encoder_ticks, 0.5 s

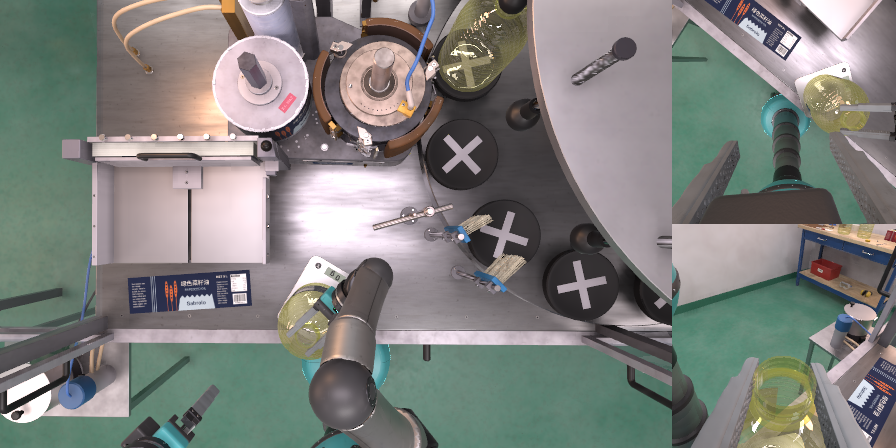R joints 141 5 142 125 -122 -92 7, 271 -151 272, 0 91 -42, 100 0 0, 44. L joints 145 3 -102 53 -39 115 -124, 339 -18 527, 0 0 -100, 0 -100 0, 80. Torso joints 402. Camera 368 -388 1192, 3 1 -100, -71 -71 -3
3656,2110,3659,3472,659,998,2125,44,3695,2081,888,2652,1600,3359,639,80,402

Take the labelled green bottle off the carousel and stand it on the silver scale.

3633,2115,3667,3473,670,1012,2106,34,3695,2081,888,2653,1601,3358,640,80,402
